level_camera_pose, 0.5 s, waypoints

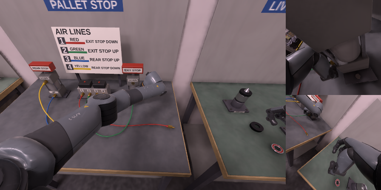R 427 347 205, -1 100 1, -21 -1 98, 15, tips 17 24 108, 26 68 109, 6 44 75, -13 40 67. L -60 595 565, -6 99 12, 98 3 21, 12, tips 17 -27 107, 26 -66 109, 6 -44 71, -13 -41 63. Base. Head 14 44. Camera 617, 0 69 72, 100 0 0
R607587301499600501479499598015t500500500i500500500m500500500r500500500 L485649391494599512598503521012t500500500i500500500m500500500r500500500 B500500500 E500500

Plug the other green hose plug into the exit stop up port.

L485649388494599512597503523010i500501500m500501504r500501504 E499500
